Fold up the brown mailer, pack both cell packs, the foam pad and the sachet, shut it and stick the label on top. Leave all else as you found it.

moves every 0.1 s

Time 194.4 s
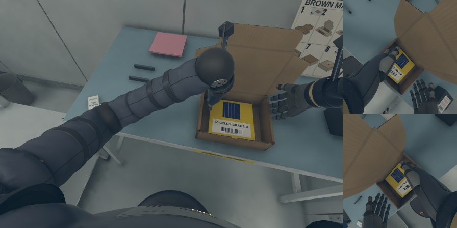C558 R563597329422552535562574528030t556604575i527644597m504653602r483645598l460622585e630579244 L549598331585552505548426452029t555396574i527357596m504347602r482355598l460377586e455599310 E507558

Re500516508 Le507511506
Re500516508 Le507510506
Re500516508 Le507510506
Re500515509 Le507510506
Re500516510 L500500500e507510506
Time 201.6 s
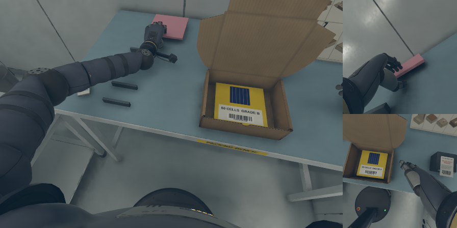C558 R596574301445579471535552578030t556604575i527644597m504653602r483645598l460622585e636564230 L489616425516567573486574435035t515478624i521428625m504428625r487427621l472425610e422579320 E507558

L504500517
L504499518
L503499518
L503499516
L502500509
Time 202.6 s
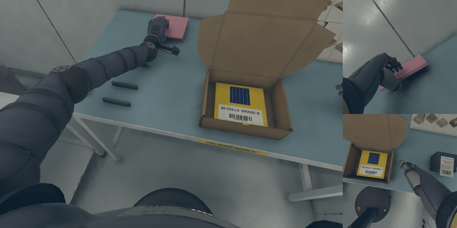C558 R596574301445579471535553578030t556604575i527644597m504653602r483645598l460622585e636564230 L491616435516567573486574435030t515476624i521430625m504431625r487430621l472428610e434579322 E507558

Lt500495500i500505500m500505500r500505500l501505500
Lt500496500i500505500m500505500r500505500l501505500
Lt500496500i500505500m500505500r500504500l500505500
Lt500496500i500505500m500505500r500505500l500505500
Lt500501500i500506500m500501500r500505500l500506500
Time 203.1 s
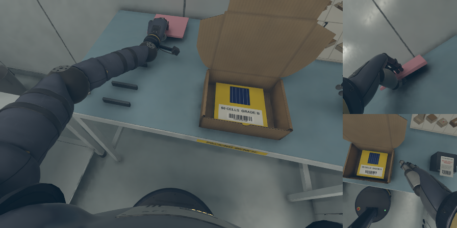C558 R596574301445579471535552578030t556604575i527644597m504653602r483645598l460622585e636564230 L491616435516567573486575435020t515472625i521437626m504436626r487437621l472435610e434579322 E507558

Lt500496499i500502499m500502499r500506500l500506500
Lt501489497i500504498m500503498
Lt502482495i500507497m500504498
Lt501482495i499508498m500505498r500503499
Lt501485495i499509497m500506498r501504499
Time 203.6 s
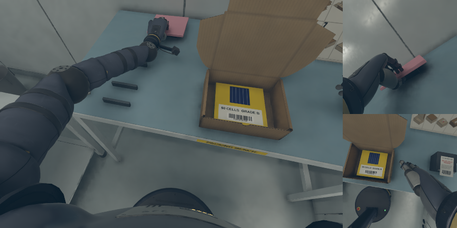C558 R596574302445579471535552578030t556604575i527644597m504653602r483645598l460622585e636564230 L491615435516566573486575435016t515468623i521437625m504436625r487440622l472440610e434579322 E507558

Lt501487496m501507498r501505498
hold
L500497501
L500486501
L499476499e487482505
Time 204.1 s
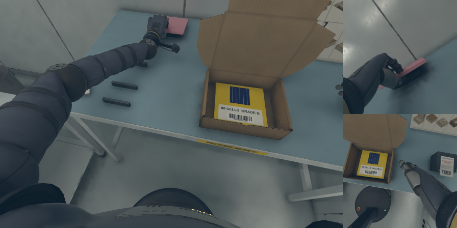C558 R596575301445579471535553578030t556604575i527644597m504653602r483645598l460622585e636564230 L491611435516566573486575435010t516465623i521440624m505439625r488441621l472440610e433578322 E507558

L499469496e482478504
L497463490t500491498i500507498l500501500e476476503
L496457483i500508498e470473501
L495454477i500508498m500503499r500502499l500501500e467472498
L494453475t500492497i500509497m500503499l500502500e469473496
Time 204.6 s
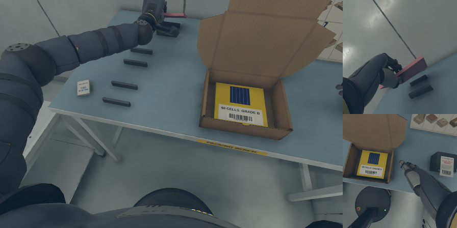C558 R596574301445579471535553578030t556604575i527644597m504653602r483645598l460622585e636564230 L489590427516567573487575435007t516463623i521441625m505441624r488444620l472442610e420565323 E507558

L492459472500503500500t500491497m500504499e468476493
L490468467500507500500e463480488
L487479461500512500500m500503499e456484481
L484489455500516500500
L481496452500519500500t499490497
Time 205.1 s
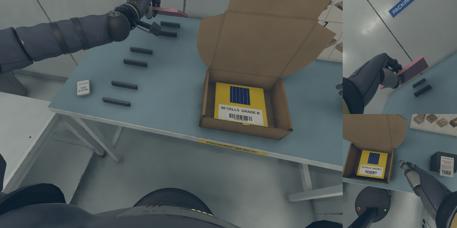C558 R596574301445579471535553578030t556604575i527644597m504653602r483645598l460622585e636564230 L484577409527566570477575438006t516463623i521441625m505442624r488444620l472443610e399556315 E507558

L481499451500520500500
L482498452500519500500
L483497451500519500500
L482498451500520500500
L482499452500520499500
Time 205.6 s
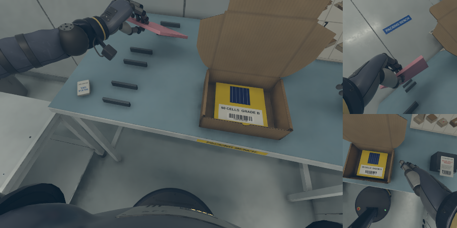C558 R596574301445579471535553578030t556604575i527644597m504653602r483645598l460622585e636564230 L474576380550566555455575451006t516463623i521441625m504442624r488444620l472443610e378556296 E507558

L482500453499520499500
L483499452499520500500
L487498454500519500500
L494499459500519500500
L504500466500520500500e496504490
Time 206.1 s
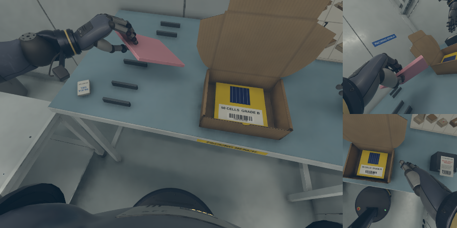C558 R596574302445579471535552578030t556604575i527644597m504653602r483645598l460622585e636564230 L469576356566566535441575469006t516463623i521441625m504442624r488444620l472443610e368556278 E507558

L514500474500520500500
L526502481499520500500
L536501487499519500500
L543500491500519501500
L545500493500519500500
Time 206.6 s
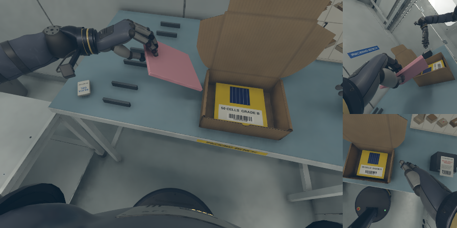C558 R596575301445579471535552578030t556604575i527644597m504653602r483645598l460622585e636565230 L487576346574567510434575492006t516463623i521441625m504442624r488444620l472443610e374561289 E507558

L546500494500519500500
L547500494500518500500
L549500494500516500500i499510497l500501500
L550501493500513500500
L551503491500509500500
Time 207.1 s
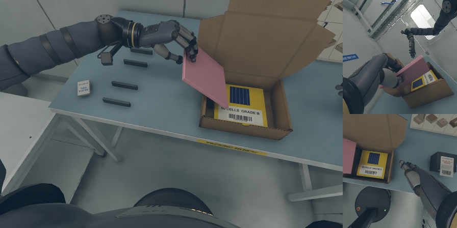C558 R596575301445579471535552578030t556604575i527644597m504653602r483645598l460622585e636565230 L513577342574567488434575511006t515463623i521442625m504442624r488444620l472444610e393564310 E507558

L551505490
L552505490
L552506491
L553506490
L553507491
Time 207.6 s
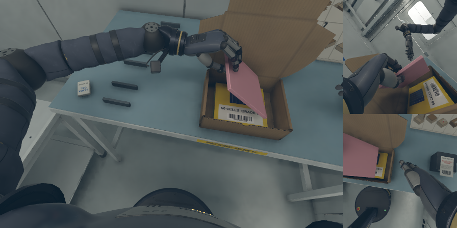C558 R596575301445579471535552578030t556604575i527644597m504653602r483645598l460622585e636565230 L541580337573567486435575512006t515463623i520442625m504442624r488444620l472444610e414566321 E507558

L541505493
L520502496
hold
L498499500
hold
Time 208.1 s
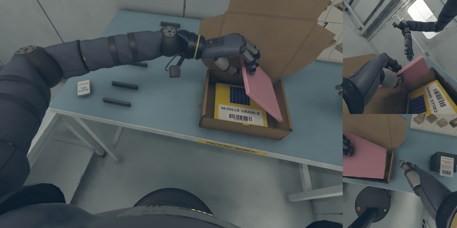C558 R596575301445579471535552578030t556604575i527644597m504653602r483645598l460622585e636565230 L549581336573566486435575512006t515463623i520442625m504442624r488444620l472444610e423567324 E507558

hold
L498513502500501500500
L494526503501503500500
L492532503500504500500
L492530503500503500500
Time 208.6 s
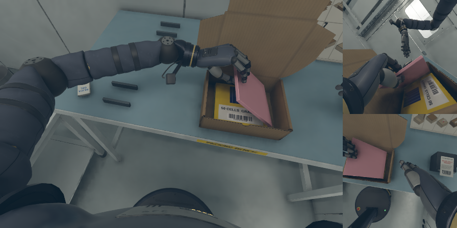C558 R596575301445579471535553578030t556604575i527644597m504653602r483645598l460622585e636565230 L546591337573567484435575514006t515463623i520442625m504442624r488444620l472444610e423573322 E507558

L492526502501502503500
L491522502502501506500
L490519502502500509500
L491519502502500510500t501488496i500509497m500502500l500501500
L494519501503500512500
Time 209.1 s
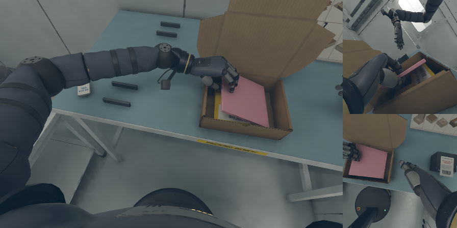C558 R596575301445579471535552578030t556604575i527644597m504653602r483645598l460622585e636565230 L542603338564575485427566517010t515467624i521443625m504441625r488445620l472445610e422573322 E507558

L495519501503500512500t501485495i500508497r500499501
L497513500502500509500t501482494i500507497
hold
hold
hold
L503503498502499509500t500489497i500504499m500503499
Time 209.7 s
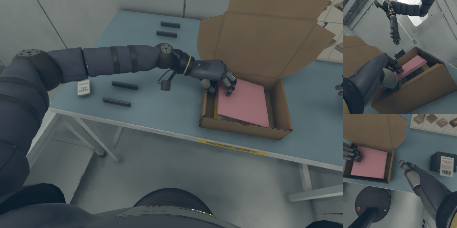C558 R596575301445579471535552578030t556604575i527644597m504653602r483645598l460622585e636565230 L540606338558580487422560518016t516472625i521441625m504439625r488443621l472445610e422569323 E507558

L507503497503498516500t500501500i500501500m500501500
L510504496504497520500t500500499i500499500m500499500r500498500l500498500
L511504496504497520500t500499499i500497500m500498500r500497500l500497500
L506504498504498519500t500499500i500496500m500497500r500496500l500495500
L500505500504499517500t500502499i500492500m500494499r500490500l500491500
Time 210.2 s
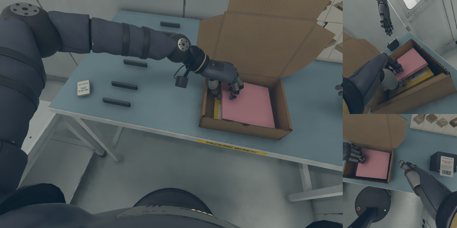C558 R596575301445579471535553578030t556604575i527644597m504653602r483645598l460622585e636565230 L543609337533594494407533517025t515477625i521438625m504435626r488440621l472442610e433545328 E507558

L497501501503499514500t500510499i500484500m500485499r500481501l500479500
L497495501502500510500t500511499i500485500m500486500l500482500
L497488500501500505500t500507499r500488500l500487500
L496482500t500502500i500496500l501493499
L496472500500499499500
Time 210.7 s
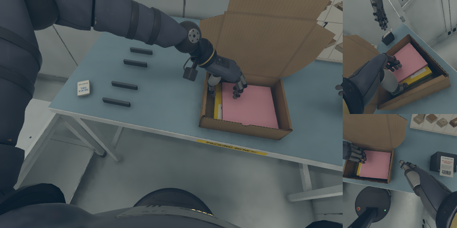C558 R596575301445579471535553578030t556604575i527644597m504653602r483645598l460622585e636565230 L541605337518598497403518517052t515487624i521421625m504420625r488420621l472419610e439531327 E507558

L497465499500498498500
L498462499500498498500
L498465500499498498500
L499478500
hold
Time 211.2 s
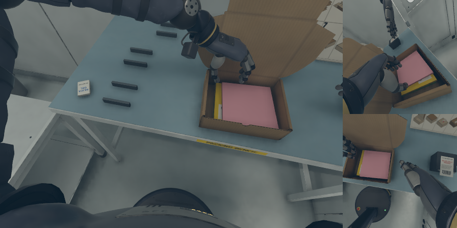C558 R596575302445579471535552578030t556604575i527644597m504653602r483645598l460622585e636565230 L540588337521598497403522514052t515487624i521420625m504420625r488419621l473417609e435521324 E507558

L500500500
hold
hold
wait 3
Re499500501 Le500499501
R500501500e498501500 Le500498502
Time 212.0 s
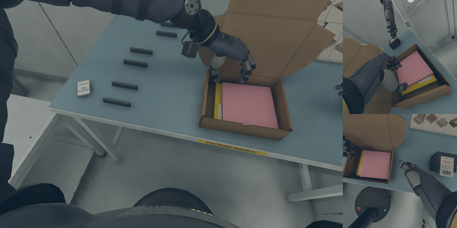C558 R596575301445579471535553578030t556604575i527644597m504653602r483645598l460622585e636565230 L540588337521598497403522514052t515487624i521420625m504420625r488419621l473417609e435521324 E507558

Re497501500 Le501496502
Re497500499 L499501500e501495502
Re497499499 Le502494503
Re496498498 L500501500e502494503
R500500500500500499500e495498498 Le502494504
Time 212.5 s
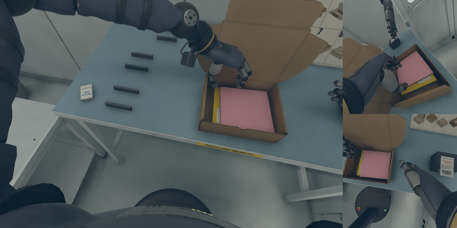C558 R596582302445579471535553578030t556604575i527644597m504653602r483645598l460622585e634571229 L540595337521598497403522514052t515487624i521420625m504420625r488419621l473417609e435526325 E507558

Re494497497 Le502493504
Re494495495 Le502492503
Re494494494 Le503492503
Re494493494 Le503493503
Re494492494 Le502493503
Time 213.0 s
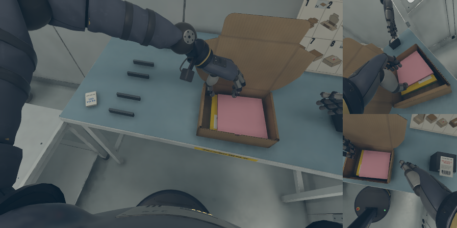C558 R596593302446579471535552578030t556604575i527644597m504653602r483645598l460622585e631580227 L540607337521598497403522514052t515487624i521420625m504420625r488419621l473417609e437533327 E507558

Re494492494 Le502493503
Re494491494 Le502493502
Re494491493 Le502494502
Re494490493 Le502494502
Re494489493 Le502494501
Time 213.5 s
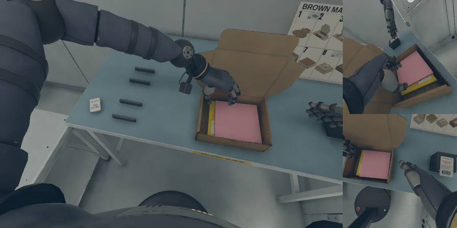C558 R596604302446579471535552578030t556604575i527644597m504653602r483645598l460622585e628586224 L540618337521598497403522514052t515487624i521420625m504420625r488419621l473417609e438541328 E507558

Re494488494 Le502495501
Re494488494 Le502495501
Re494488494 L500499500e502495500
Re495490495 Le502496500
R500499500e497491496 Le501497500
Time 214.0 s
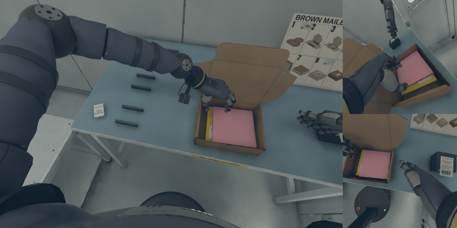C558 R596615302446579471535552578030t556604575i527644597m504653602r483645598l460622585e625590221 L540628337521598497403522514052t515487624i521420625m504420625r488419621l473417609e439549329 E507558

Re497493497 Le501497500
L500499500
Re498496498 Le500498500
hold
hold
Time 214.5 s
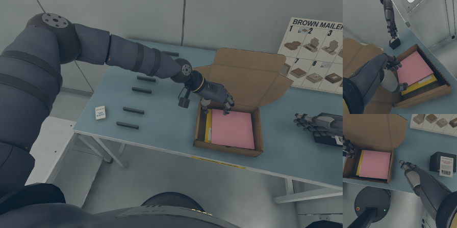C558 R596619302446579471535552578030t556604575i527644597m504653602r483645598l460622585e624592220 L540632337521598497403522514052t515487624i521420625m504420625r488419621l473417609e439552328 E507558

hold
hold
R498500500501493497500 L484499502501493498500t500501500i500499500m500499500r500499500l500499500
R497501499501486494500 L468499505501485496500t500509500i500490500m500491500r500491500l500492500
R496501499502483493500 L459499507501482494500t500518500i500482500m500482500r500485500l500485497
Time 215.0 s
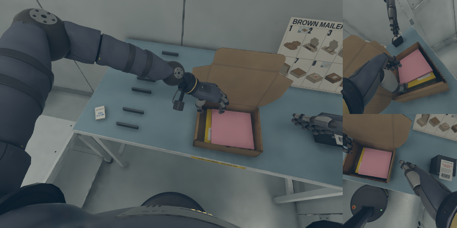C558 R596620301452581467529550581030t556604575i527644597m504653602r483645598l460622585e624590221 L533632338524597500403524504057t515489625i521417625m504417625r488416621l472414609e432549328 E507558

R495501499502483493500 L459500506501482494500t500518500i500482500m500482500r500482500l500486495
R496501499502483493500 L460500506501482495500l500491496
R497502499502483493500 L462500505501482495500
R497502499502483493500 L463500505501482495500e470492490
R496502499502483493500 L462500505501482495500e469498488
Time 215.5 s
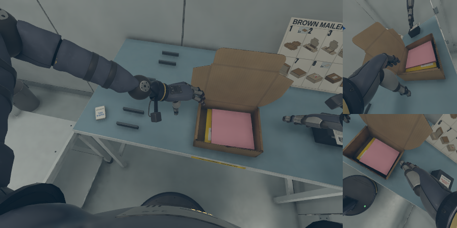C558 R595621300475587458508545589030t556604575i527644597m504653602r483645598l460622585e628586224 L513632342532594512410534473093t515507624i521399625m504399626r488399621l472399604e414545323 E507558

R496502500502483493500 L461499505502482495500e461509483
R496502500502483493500 L461501505501482495500e457517479
R495503501501483493500 L461502506500483496500e459517476
R495503502501483493500 L462503506499483498500e463516475
R496504504502483493500 L462504505497482500500e470514476
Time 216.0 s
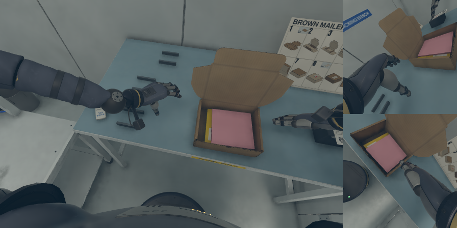C558 R594622301501590457486543589030t556604575i527644597m504653602r483645598l460622585e630583229 L493632345534591524426541446093t515507624i521399625m504399626r488399621l472399604e394552312 E507558

R495505505502483495500 L462505505496482501500e474511477
R495505507501483497500 L462505505495482502500e476509477
R494505508500482498500 L461505506495482502500e479506478
R494506509499482499500 L461506505495482502500e481504479
R494506511499482500500 L462506505495482502500e484503481
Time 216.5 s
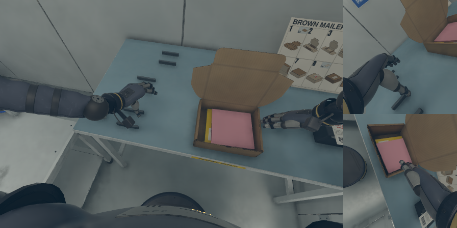C558 R592625305520590461460544581030t556604575i527644597m504653602r483645598l460622585e629585236 L471635348523594525448534422093t515507624i521399625m504399626r488399621l472399604e381556300 E507558

R494506512499481500500 L462507505494482502500e487500484
R493506513499481499500 L462507506494483502500e490497487
R493507514499482499500 L461506506495483502500e490498486
R493507514499482499500 L461505506495482502500e489501484
R493507513499482499500 L461505506495482503500e491501486
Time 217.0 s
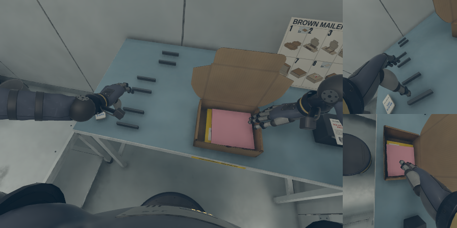C558 R589628311532589467438546564030t556604575i527644597m504653602r483645598l460622585e625590246 L452638350513597522472525407093t515507624i521399625m504399626r488399621l472399604e374555291 E507558

R493508512500482500500 L462506506495482503500
R495514510500485500500 L462506506495482502500
R496520508500490500500 L461506506495482502500
R496527504500495500500 L461506506495482502500
R497531501 L461506506495482502500
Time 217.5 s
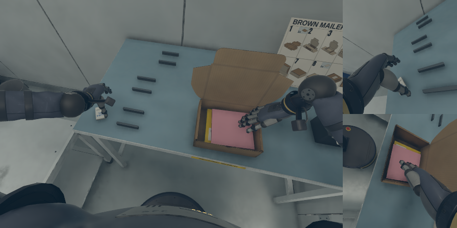C558 R586638317540588476424547545030t556604575i527644597m504653602r483645598l460622585e621595251 L429642353503599514507514401093t515507624i521399625m504399626r488399621l472399604e371555286 E507558

R497530500 L461506506494482502500e498494498
R497523500 L463505506495483502500
R496516500 L477502504497490502500
R495509501 L492501501499496501500
R493504502
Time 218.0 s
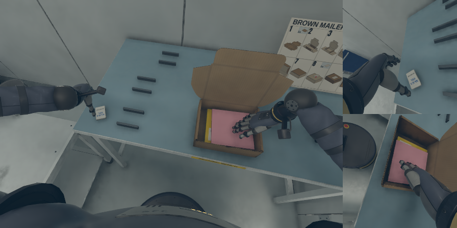C558 R584649317540588476424547545030t556604575i527644597m504653602r483645598l460622585e618599250 L415644355498600507529507405093t515507624i521399625m504399626r488399621l472399604e371554285 E507558

R491502502m500500501
R489501502m500499501
R489501502m501500501
R493501501
Rm501500500
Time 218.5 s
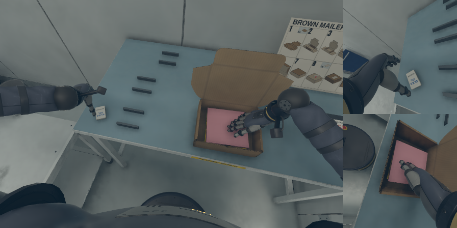C558 R580649319539589477424546545030t556604575i527644597m504654602r483645598l460622585e616600252 L415645355498600507529508405093t515507624i521399625m504399626r488399621l472399604e371554285 E507558

Rm501498502
hold
R500500500m501500499 L500502501
R502493500m501500500 L499515501498501500500
R505483499 L498529501496501499500
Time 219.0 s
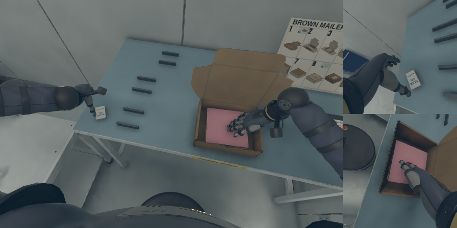C558 R580648319540589476424546545030t556604575i527644597m505654601r483645598l460622585e616600252 L415647356498600506529507404093t515507624i521399625m504399626r488399621l472399604e371555286 E507558

R514472498 L498535501495501498500
R523466497 L499534500496500499500
R529463495m499500500 L500528499498500500500e510511513
R530465493 L501520499e508508510
R520478495 L500510500
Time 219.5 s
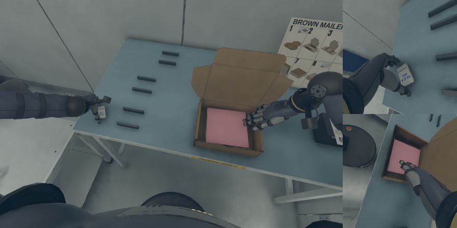C558 R591631317540589477424546545030t556604575i527644597m504654602r483645598l460622585e624590249 L414662355499600501528501404093t515507624i521399625m504399626r488399621l472399604e376560292 E507558

R507492498
R500499500
hold
hold
hold
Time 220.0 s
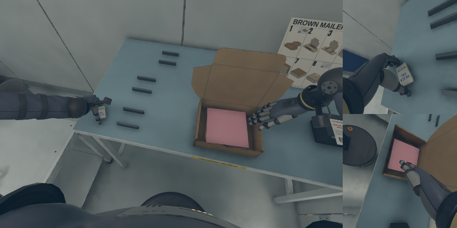C558 R593629316540588476424547545030t556604575i527644597m504654602r483645598l460622585e625589249 L414664355499600501528501404093t515507624i521399625m504399626r488399621l472399604e376561293 E507558

R519494497500501500500 Lt500492500i500509500m500508500r500509500l500506503
R538489494501503501500 L500500500t500489500i500513500m500511500r500512500l500510504
R549490492502505502500 Lt500490500i500512500m500511500r500512500l500510504
R547494492501505502500 Lt500491500i500512500m500512500r500512500l500509502
R530497495 Lt500490500i500512500m500512500r500512500l500513501
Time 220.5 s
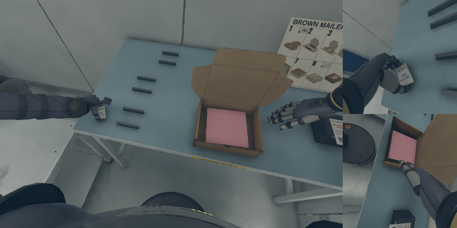C558 R611625313537590475426544550030t556604575i527644597m504654602r483645598l460622585e631580240 L414663356499600501528501404068t515496625i521414625m504413626r488414621l472411609e376561293 E507558

R510499499500501501500 L500498500t500502500i500499500m500512500r500511500l500511500
L500486501t500494500i499501500m500499499r500501500l500501500
L501472500t500486500i499503500m500498499
R500499499 L508465498500502500500t500478499i500508500m500499499
L518466495500504500500t500483499m500504499
